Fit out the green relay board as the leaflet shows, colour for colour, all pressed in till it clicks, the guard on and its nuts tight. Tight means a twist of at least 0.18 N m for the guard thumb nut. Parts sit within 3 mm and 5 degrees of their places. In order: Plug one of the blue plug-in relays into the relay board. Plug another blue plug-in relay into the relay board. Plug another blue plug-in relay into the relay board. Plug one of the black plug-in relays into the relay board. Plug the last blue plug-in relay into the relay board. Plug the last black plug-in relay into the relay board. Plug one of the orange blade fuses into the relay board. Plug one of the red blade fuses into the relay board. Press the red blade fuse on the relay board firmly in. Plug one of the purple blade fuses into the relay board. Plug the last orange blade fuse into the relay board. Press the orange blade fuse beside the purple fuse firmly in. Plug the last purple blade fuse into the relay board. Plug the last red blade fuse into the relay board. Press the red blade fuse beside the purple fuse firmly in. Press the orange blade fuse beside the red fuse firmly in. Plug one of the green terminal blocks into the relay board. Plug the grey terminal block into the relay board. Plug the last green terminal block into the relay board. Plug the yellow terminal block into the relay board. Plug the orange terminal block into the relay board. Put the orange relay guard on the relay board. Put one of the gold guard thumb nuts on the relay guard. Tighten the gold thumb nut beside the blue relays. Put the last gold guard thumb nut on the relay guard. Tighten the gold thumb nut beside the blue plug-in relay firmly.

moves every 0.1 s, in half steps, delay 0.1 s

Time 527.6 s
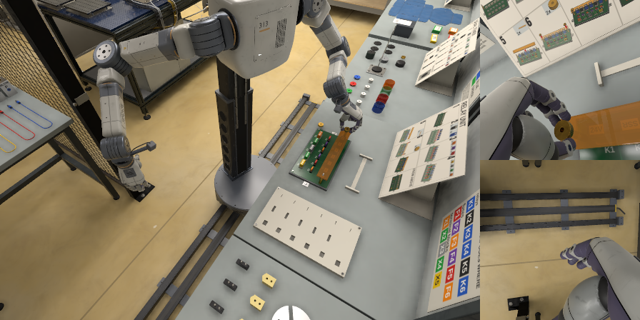C551 R399702402479571567521570432096t515488623i521606624m504606625r487607622l472604602e388617458 L615706462500600500402500521021t515472625i524437626m506435625r490460566l478461560e613660548

Lt501489497i499506498m500506498r500500497l501499498
Lt502483495i498509497m500509497l501500497
Lr500500497l501500497
L501498502500504500500t501483495i499510497m500509497r500500497
L501498502500524500500i499510497r500500497l500500497
L500500500500550500500t501485496i499508498m500507498r500500497
L500500500500586500500r500500497l500500498
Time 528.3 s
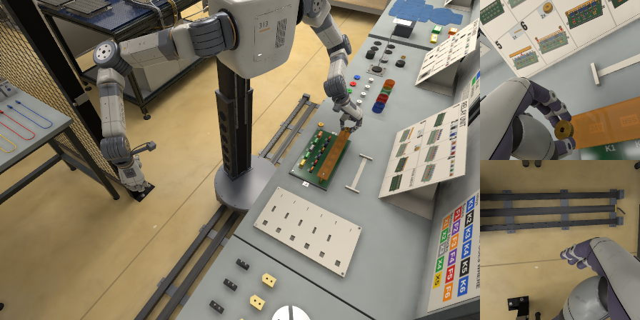C551 R399702402479571567521570432096t515488623i521606624m504606625r487607622l472604602e388617458 L615706462500600500405500531017t515471624i524439625m506438625r490460561l479461555e614658549

L500500500500614500500t501484495m500507497r500499497l500499498
L500500500501626502500t501486496
L500500500499624503500t501487496i498506498m500505498r500499498l500499498
L501500502499606503500t500488497l500499499
L501500502498588501500t500489497i499506498r499499499l500499499
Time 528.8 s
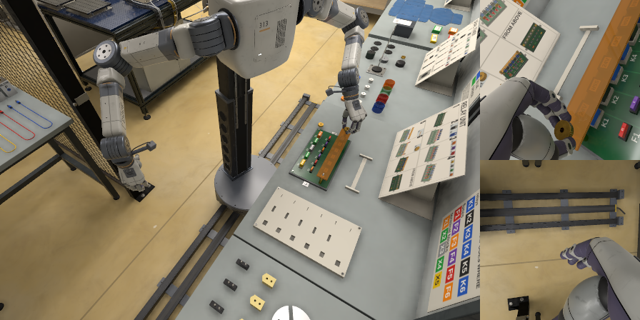C551 R399702402479571567521570432096t515488623i521606624m504606625r487607622l472604602e388617458 L615706462500600501469499595018t516471624i524438626m506438625r490459557l479460552e627634561

L500500500498576501500t500488496i499507498l500499499
L500500500498570501500t500487496r500499499e528460475
L501500502499566503500t501486496m500506498r500498499
L503500501498564501500
L502500499500564500500t500488497m500505498
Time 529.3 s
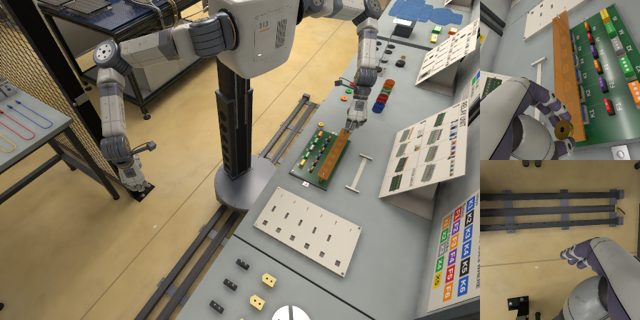C551 R399702402479571567521570432096t515488623i521606624m504606625r487607622l472604602e388617458 L616706462500600500530500595018t516471624i524438626m506437625r490457556l478458551e635622557

L500500500500570500500t500486496i499508497m499506497
L500500500501584502500t500485495i499509497m499507497
L502500499501596502500
L502500499500610500500t500484495i498510497m500508497
L500500500500620500500t500483495e510536407
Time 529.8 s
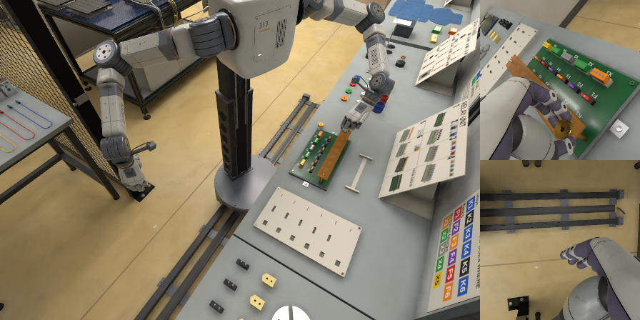C551 R399702402479571567521570432096t515488623i521606624m504606625r487607622l472604602e388617458 L616706462500600500584500555017t516470624i525438626m506438625r490457556l478458551e637625548

L499500498500628500500
L499500498503630501500
L499500498502632499500e502514389
L500500500502632499500
L500500500502632499500e498496405
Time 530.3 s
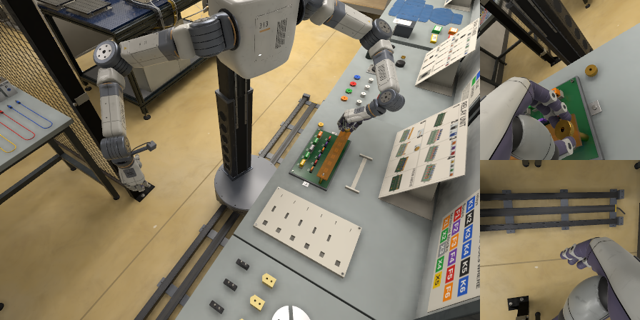C551 R399702402479571567521570432096t515488623i521606624m504606625r487607622l472604602e388617458 L616706462499600499588500452017t516470624i524438626m506438625r490457556l478458551e639632525

L499500498503628496500
L499500498503610496500
L499500498501582497500t500484495i498509497m500507497e498488455
L499500498502548499500
hold
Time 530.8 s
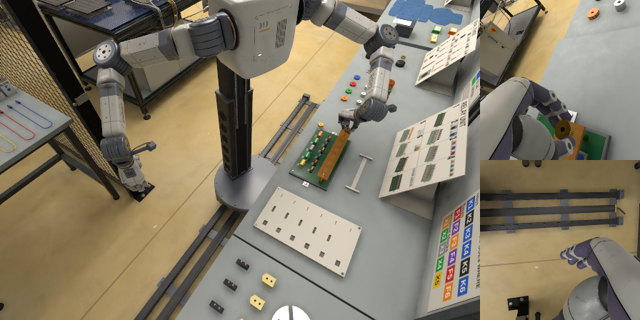C551 R399702402479571567521570432096t515488623i521606624m504606625r487607622l472604602e388617458 L616706462499600500518500402017t516470624i524438626m506438625r490457556l478458551e638630508

hold
hold
L500500500499478498500t500490498i499506499m500504499
L500500500499452498500t500498500i500501500m500501500
L500500500500416500500t500502500i500498500m500499500
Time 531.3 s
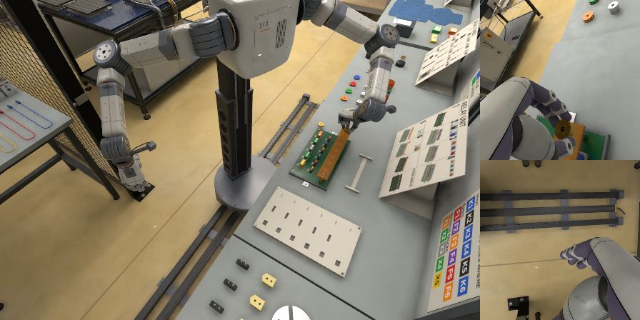C551 R399702402479571567521570432096t515488623i521606624m504606625r487607622l472604602e388617458 L616706461500600500523500403018t515471624i524438626m506437625r490457556l478458551e638629507

L500502500500390500500t501504500i500496500m500497500e507502553
L500502500500374500500t501508499i500491499m500492499r500501501l500501501
L500500500498370501500t500508499i499491499m500491499r500500503
L501500502498370501500t499504500i499494500m500494500r500501505l500501504
L501498502498370501500r500503505e501480605
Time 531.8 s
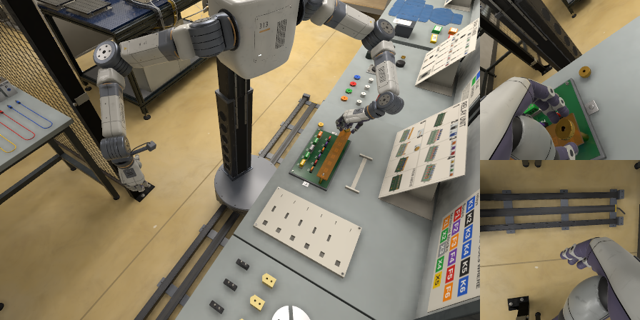C551 R399702402479571567521570432096t515488623i521606624m504606625r487607622l472604602e388617458 L616706461500600500593500463036t516479624i524428625m506428625r490457558l478459552e639630521

L501498502498372501500r500502505l501501506
L501498502498372501500t500499500i500501500r500501504
L501500502498384501500l501501504
L500500500497396499500r500500502
L500500500499406498500
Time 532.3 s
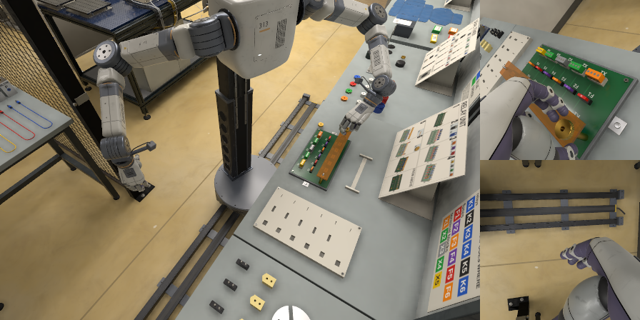C551 R399702402479571567521570432096t515488623i521606624m504606625r487607622l472604602e388617458 L616706462500600501579500562037t515479624i524428626m506427625r490460565l479461559e638625545

L498500501499420498500r500500501
L498500501498430501500
L496500500498436501500e487502530
L496500500498434501500e477522533
L497498499500432500500e471538534
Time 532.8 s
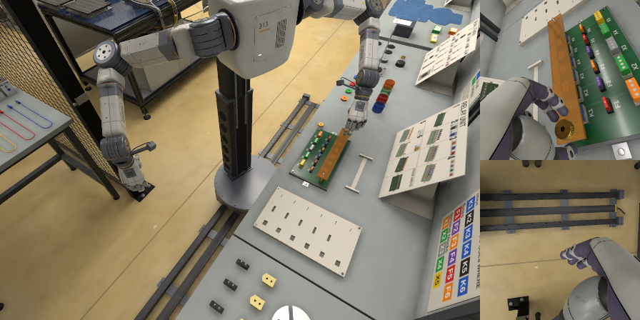C551 R399702402479571567521570432096t515488623i521606624m504606625r487607622l472604602e388617458 L616706462500600500526500597036t515479624i524428626m506427625r490460566l479461559e636620556

L500500500500428500500
L502500499499424498500
L502500499499408498500
L502500499501388497500
L502500499501372497500
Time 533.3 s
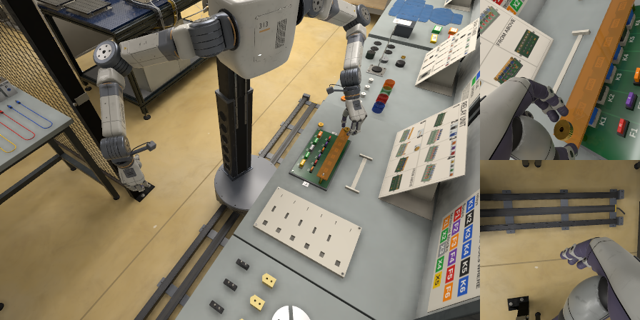C551 R399702402479571567521570432096t515488623i521606624m504606625r487607622l472604602e388617458 L615706462499600500459500591036t515479624i524428626m506427625r490460566l479461560e628631561

L502498499499370498500e427634442
L500500500502390499500
L497500499502418499500
L497502499502452499500
L499500498502480499500
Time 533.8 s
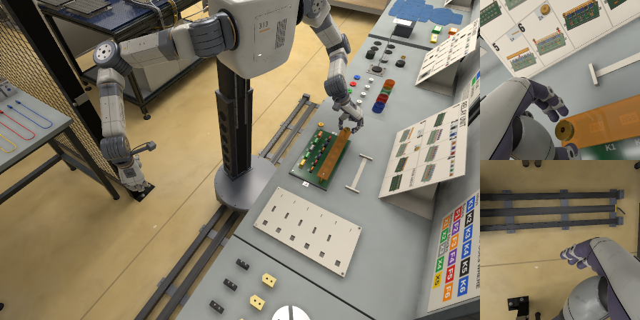C551 R399702402479571567521570432096t515488623i521606624m504606625r487607622l472604602e388617458 L615706462500600499403500526036t515479624i524428626m506427625r490460566l479461560e613658551

hold
hold
L498502501
Lt500491500i500511500m500509500
L498502501t500489500m500511500
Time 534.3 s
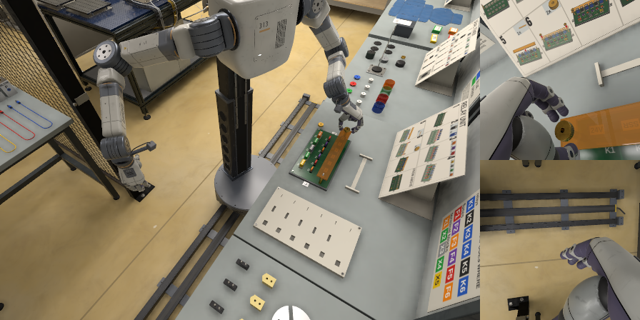C551 R399702402479571567521570432096t515488623i521606624m504606625r487607622l472604602e388617458 L615706462500600500402500521036t515479624i524428626m506428625r490460566l479461560e611661548

L500502500500508500500i500507499m500505500
L500502500500528500500t499500500i500503499m500504500
L500502500500558500500t500496499i499504499m500502499
L500500500500592500500t501490497i499507498m500505498r500500497l500500498e563404556
L498500501501616502500t501483495i499509498m500507497l501500497
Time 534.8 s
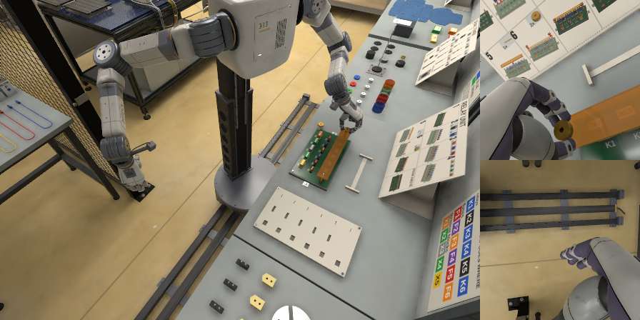C551 R399702402479571567522570432096t515488623i521606624m504606625r487607622l472604602e388617458 L615706462501600500411501546020t515472624i524438625m506437625r490460566l479461559e615656552

L498500501501628502500r500500497
L498500501499622503500t501484495i498510497m500508497r500500497l501499497
L499500503498604501500r500500497
L501500502498584501500r500500497l500500498
L500500500498576501500r500500497l500500498e532448480
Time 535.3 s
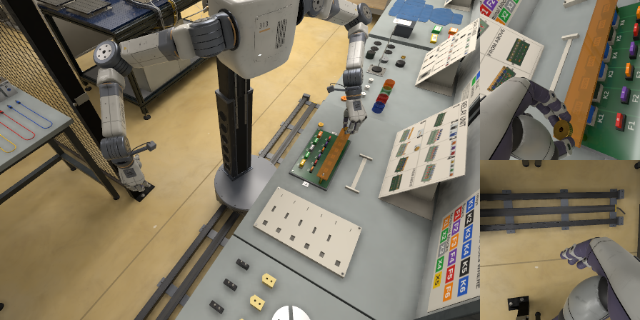C551 R399702402479571567521571432096t515488623i521606624m504606625r487607622l472604602e388617458 L615707462501600501487499599018t515470624i524438625m506437625r490460561l479460555e629630561

L500500500499572503500
L503500501499566503500t502484495r500499498l500499498
L503500501500562500500
L500500500500564500500
L500500500500574500500m500507497r499499499l500499499
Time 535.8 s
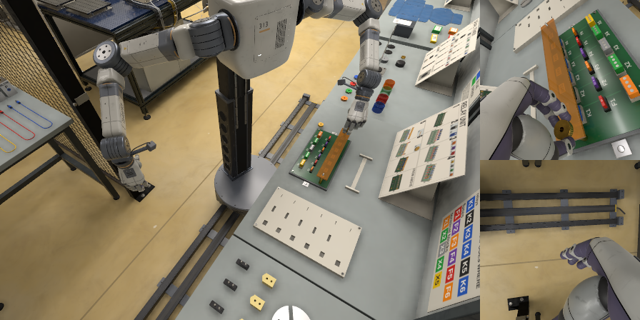C551 R399702402479571567521570432096t515488623i521606624m504606625r487607622l472604602e388617458 L616707462501600500543500590018t516470624i524438625m506437625r490459558l479460552e635622556

L500500500501588502500
L500500500501600502500
L500500500500614500500r500499499l500499499
L499500498500624500500
L499500498500630500500e508528390
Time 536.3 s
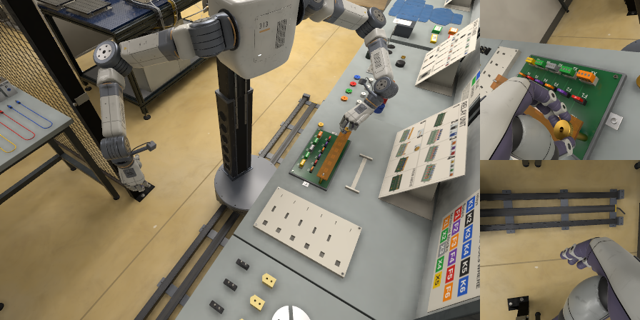C551 R399702402479571567521570432096t515488623i521606624m504606625r487607622l472604602e388617458 L616707462500600500595500531018t515471624i524438625m506437625r490458556l478458551e637628544

L499500498501632502500
L499500498502630499500e502506393
L499500498502630499500
L499500498501632497500e496496411
L499500498501626497500
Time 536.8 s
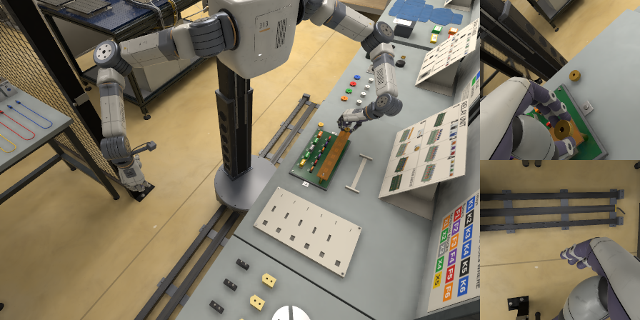C551 R399702402479571567521570432096t515488623i521606624m504606625r487607622l472604602e388617458 L616707462499600499571500430018t516471624i524438625m506438625r490458556l478458551e638632519

L499500498501602497500e498486444
L499500498502572499500e502480458
L499500498502538499500
hold
hold
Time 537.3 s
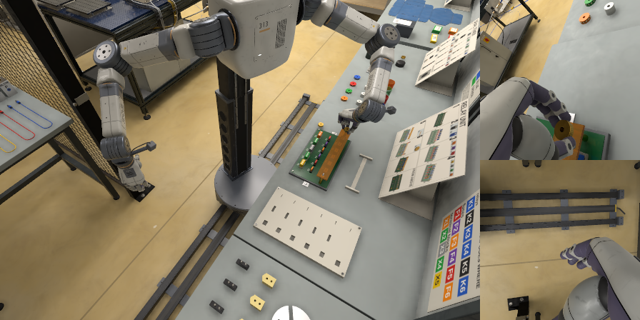C551 R399702402479571567521570432096t515488623i521606624m504606625r487607622l472604602e388617458 L616707462500600501514501401018t516471624i524438625m506438625r490458556l478458551e638629506

L499500498499498498500t500484495i499509497m500506498r500499500
L499500498499478498500t500492498i499504499m500503499
L500500500500454500500t500501500i499500500m500499500r500501500e503502517
L498502501498418501500t500503500i499498500m500498500r500501500
L498502501498390501500t501504500i500496500m500496500e508502555
